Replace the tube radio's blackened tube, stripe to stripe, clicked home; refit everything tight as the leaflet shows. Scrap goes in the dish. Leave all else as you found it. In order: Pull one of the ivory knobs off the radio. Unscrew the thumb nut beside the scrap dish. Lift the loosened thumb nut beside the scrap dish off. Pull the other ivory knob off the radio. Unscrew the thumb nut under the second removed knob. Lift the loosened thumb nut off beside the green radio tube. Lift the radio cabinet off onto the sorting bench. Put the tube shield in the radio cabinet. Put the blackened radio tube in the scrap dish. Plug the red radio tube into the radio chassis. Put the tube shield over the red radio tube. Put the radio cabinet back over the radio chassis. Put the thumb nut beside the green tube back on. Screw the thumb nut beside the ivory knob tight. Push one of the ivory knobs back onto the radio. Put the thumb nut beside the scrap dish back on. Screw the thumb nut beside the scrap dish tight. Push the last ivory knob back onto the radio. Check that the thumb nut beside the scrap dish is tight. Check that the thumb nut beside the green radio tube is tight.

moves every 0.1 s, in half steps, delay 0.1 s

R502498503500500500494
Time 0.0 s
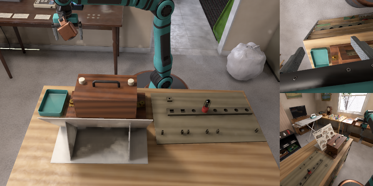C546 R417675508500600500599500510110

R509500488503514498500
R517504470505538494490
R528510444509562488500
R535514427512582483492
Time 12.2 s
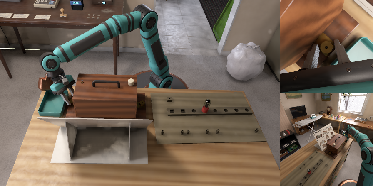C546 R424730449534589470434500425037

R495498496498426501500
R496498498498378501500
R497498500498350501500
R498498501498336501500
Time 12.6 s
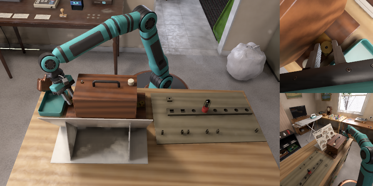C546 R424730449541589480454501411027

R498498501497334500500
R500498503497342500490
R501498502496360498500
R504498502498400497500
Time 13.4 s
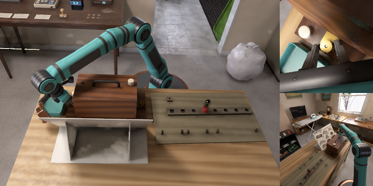C546 R424730450533589532569500428038

R503496500499648498500
R502496499499662498500
R500496497499666498500
R500494497499660498500
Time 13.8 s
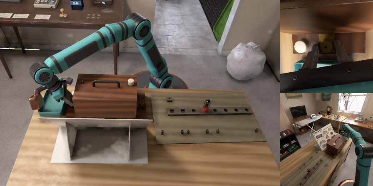C546 R424730450545589499498500400038

R500494497499642498500
R500496500499602498500
R500496500500552500482
R497498500500484500500
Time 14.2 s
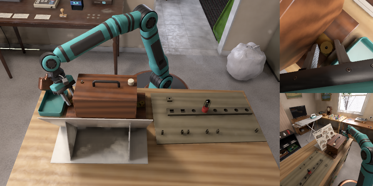C546 R425730449534589470434500425038

R495498496500424503500
R496498498498376501500
R497498500498350501500
R498498501498338501492
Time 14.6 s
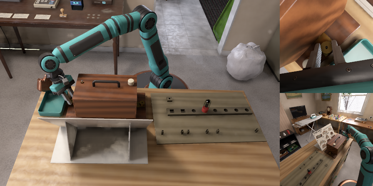C546 R425730449543589484463501407026

R498498501496334501500
R498498501494346499500
R498498501496364498500
R500498500496406498500
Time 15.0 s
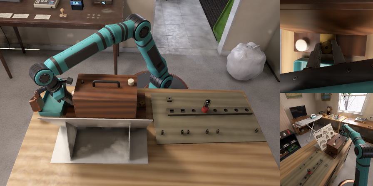C546 R424730450540589522545502411025

R499498498496446498514
R500498497496476498513
hold
hold
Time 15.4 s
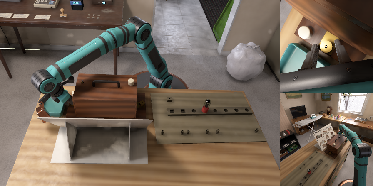C546 R424730450532589532570500429038

hold
hold
hold
R502496503500540500503
R502496506500580500500
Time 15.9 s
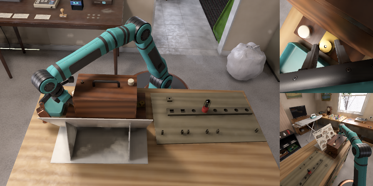C546 R424730450532589532571500430038

R502496506500622500497
R501494504500646500500
R502494499500660500500
R500494497499666498500
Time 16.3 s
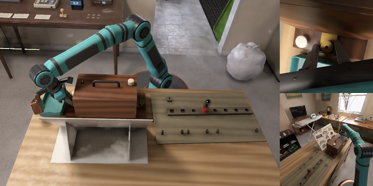C546 R424730450544589509519500402037

R500494497499660498500
R500496497499642498500
R500496500499602498500
R500496500498552501482
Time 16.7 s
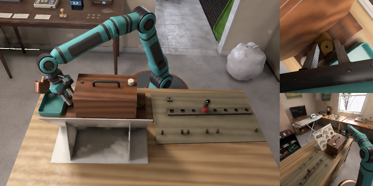C546 R424730450537589474442500418037

R496498498498484501500
R495498496498424501500
R496498498500376500500
R497498500498350501500
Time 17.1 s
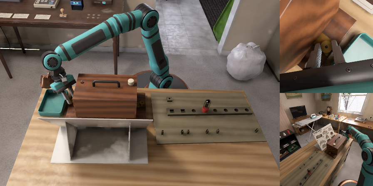C546 R424730450539589476447500415026

R498498501498338501492
R500498503497334500500
R501498504497342500500
R501498504496360498500
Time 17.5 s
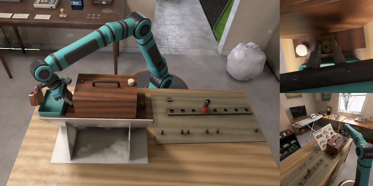C546 R424729450543589513527501404025

R502498503498400497500
R501498502498448497515
R503498500498516497512
R503498500497574500500
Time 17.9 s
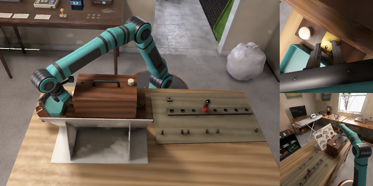C546 R424730451532589532570501429038

R503496500497622500500
R503496500498648501500
R503496498499662498500
R503496498499666498500
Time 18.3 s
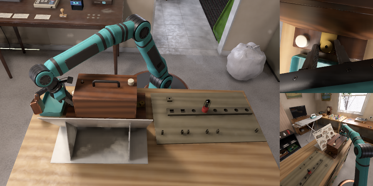C546 R424730450544590509519500402037

R502494499499660498500
R499494498499642498500
R500494500499602498500
R499496498500552500482
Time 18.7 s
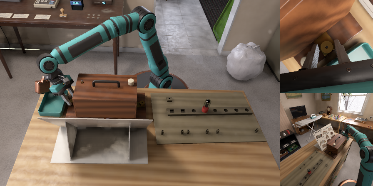C546 R424730450537589474442500418037

R496498498500484500500
R495498496500424500500
R496498498498376501500
R496498501498350501492
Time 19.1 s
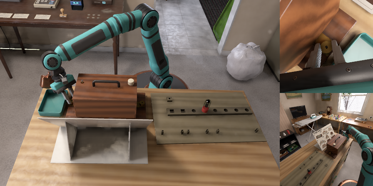C546 R424729450539589476447501415026

R498498501497338502500
R498498501496336501500
R500498503494344499500
R500498503496360498500
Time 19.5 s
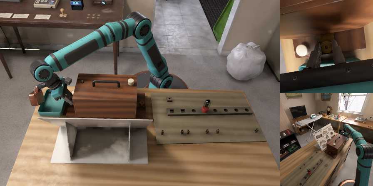C546 R424729450545589509516502401025

R501498502496400498500
R500498500496448498515
R502498499496514498512
R502498499497574500500
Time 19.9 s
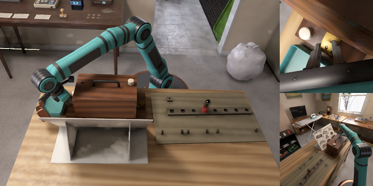C546 R424730451532589532570501428038

R503496500497622500500
R503494500499648498500
R503496498499662498500
R502496496499666498500
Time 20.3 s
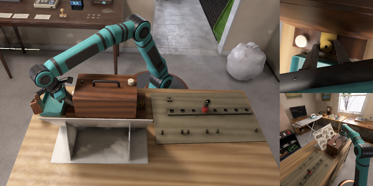C546 R424730450544589509519500402037

R502494499499658498500
R502494499499642498500
R500496500500602500500
R500496500500552500482
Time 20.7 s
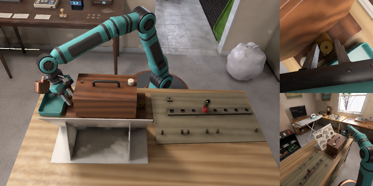C546 R424730450537589474442500418037

R496498498498484501500
R495498496498424501500
R496498498498378501500
R494498499498350501500
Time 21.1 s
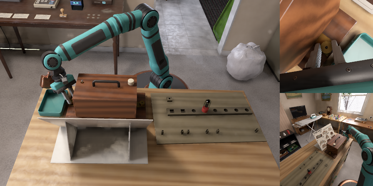C546 R424729450539589476447501415026

R496498501498338501492
R498498501497334500500
R498498501497346500500
R498498501496364498500
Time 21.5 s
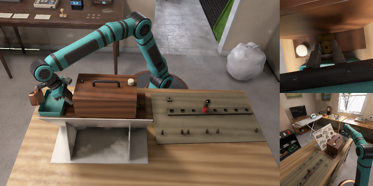C546 R424729451543589514527502404026

R500498500496406498500
R500498500496446498514
R500498500496476498513
hold
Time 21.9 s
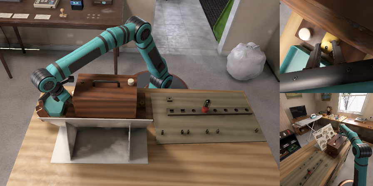C546 R424730451532589532569501428039

hold
R504496502
hold
hold
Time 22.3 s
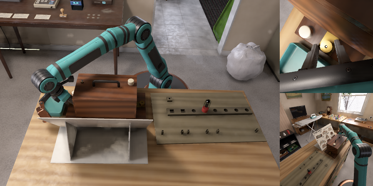C546 R424730451532589532571500430038

hold
R502496503500538500503
R502496503500580500500
R502494503500622500496
R501494502500648500500
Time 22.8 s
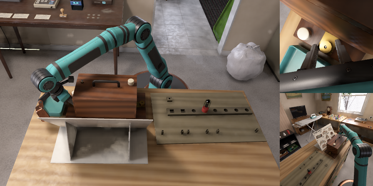C546 R424730451538589525555500416041

R502494499500662500500
R500496497500666500500
R500494497499658498500
R499496498499642498500
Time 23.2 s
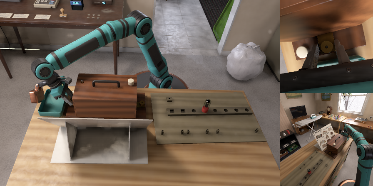C546 R424730450544589494487500401037

R500496500497600500500
R498496501498552501482
R496496498498484501500
R495498496500424500500
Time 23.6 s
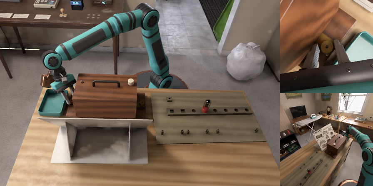C546 R424729450533589469432500427028

R496498498500378500500
R496498501500350500500
R497498502498338501492
R500498503497334500500
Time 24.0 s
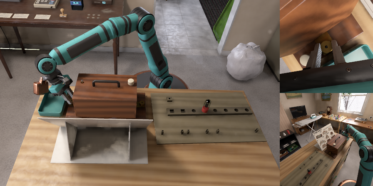C546 R424729450544589489473501404026

R501498504496342498500
R501498504496360498500
R501498502496400498500
R501498502496448498514
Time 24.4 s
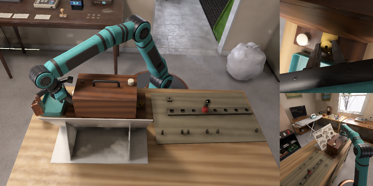C546 R424729451538589525553502415025

R503498500496516498512
R503498500497574500500
R504496502499622498500
R503494500499648498500
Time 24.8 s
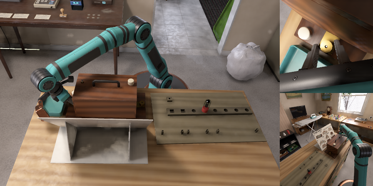C546 R424730451535589528561500421037

R503496498499662498500
R502494496499666498500
R500494497500658500500
R499494498499642498500
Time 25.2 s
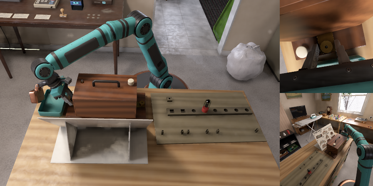C546 R424730450545589494487500401037

R500496500500602500500
R500496500500552500482
R496498498498484501500
R495498496500424500500
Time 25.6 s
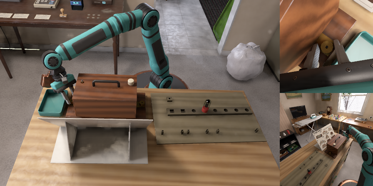C546 R424729450533589469431500427026

R495498496498376501500
R494498499498350501492
R496498501497338500500
R497498502496336501500
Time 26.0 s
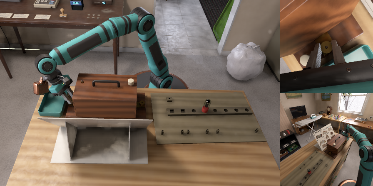C546 R424729450544589490474502404026

R500498503494344499500
R500498503496360498500
R501498502496400498500
R500498500496448498515
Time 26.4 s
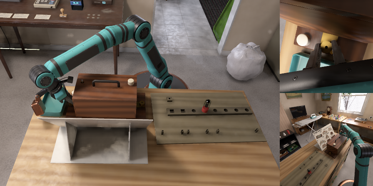C546 R424729451536589528559502420025

R502498499496514498512
R502498499497574500500
R504496502497622500500
R504494502499648498500
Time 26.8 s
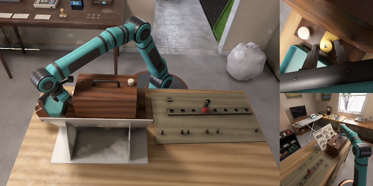C546 R424730451535589528561500421037

R503496498499662498500
R502494496499666498500
R500494497500658500500
R499494498499642498500
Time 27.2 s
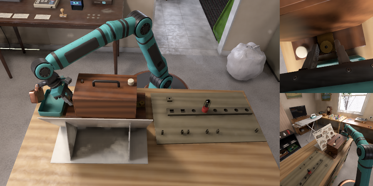C546 R424730450544589489476500403037

R500496500499602498500
R500496500499552498482
R496498498500484500500
R494498495501424502500
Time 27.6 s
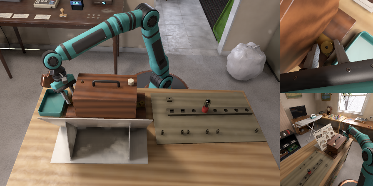C546 R424729450533589469431500427026

R495498496500378503500
R496498498498350501492
R496498501497338500500
R498498501496336501500
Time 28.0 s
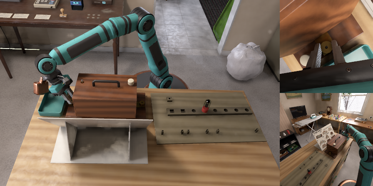C546 R424729450544589489473502404026

R500498503494346499500
R500498503496364498500
R501498502496404498500
R500498500496444498515
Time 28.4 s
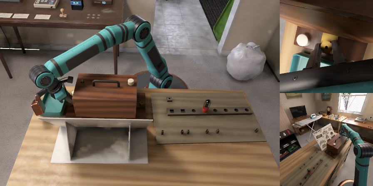C546 R424729451538589525552502415025

R500498500496476498513
hold
hold
hold
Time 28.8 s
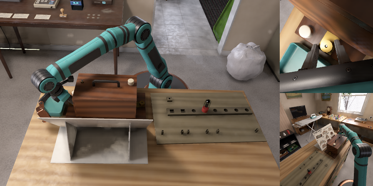C546 R424730451532589532571500429038

hold
hold
R504496502500538500503
R504496502500580500500
R504496502500622500496
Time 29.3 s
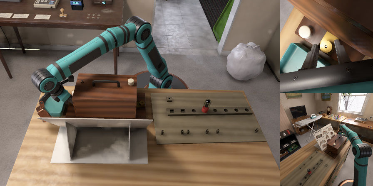C546 R424729451534589530566500425041

R501496502500648500500
R502496499499660498500
R502494499499666498500
R500494497499658498500
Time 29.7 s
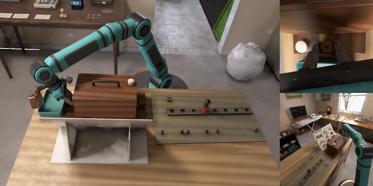C546 R424730451545589499498500400037

R500494497499642498500
R499496498499600498500
R498496501500552500482
R496496498498484501500
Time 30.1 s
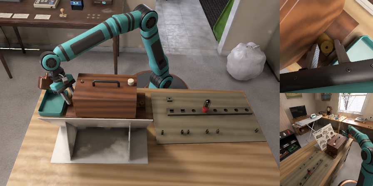C546 R424729450534589470434500425037

R494498495500424503500
R495498496498378501500
R496498498498350501500
R498498501497338500492
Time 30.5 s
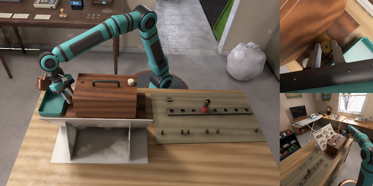C546 R424729450541589480455501411026

R500498503497334500500
R501498504496344498500
R501498504496360498500
R502498503496400498500
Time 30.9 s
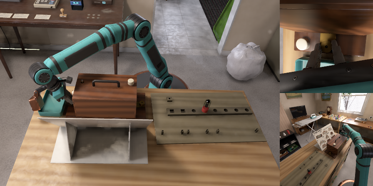C546 R424729451540589522545502411025

R502498503498448497515
R504498502496516498512
R503498500496574498500
R504496499497622500500
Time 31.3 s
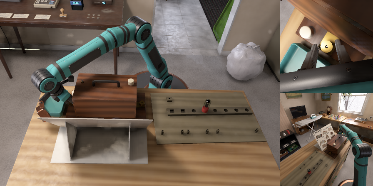C546 R424729451532589532569501428040

R503496500499648498500
R503496498500662500500
R502494499500666500500
R500494497500660500500
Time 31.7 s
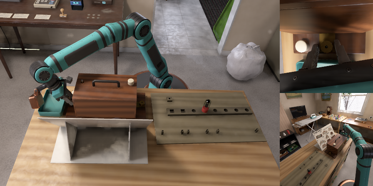C546 R424730451545589504509500400037

R500494497499642498500
R500496500499602498500
R500496500497552500482
R496498498498484501500
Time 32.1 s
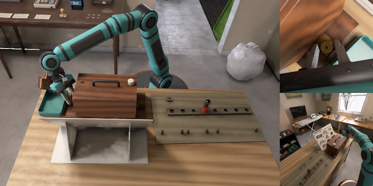C546 R424729450534589470434501425037

R492498493498424501500
R494498495500378500500
R497498500500352500500
R500498500497338500500
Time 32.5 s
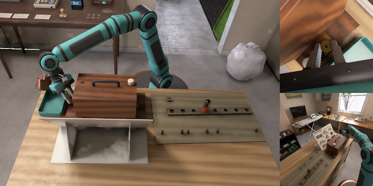C546 R424729450542589485464501407026

R502498503497336500500
R504498505496344498492
R504498505496360498500
R504498505498400497500
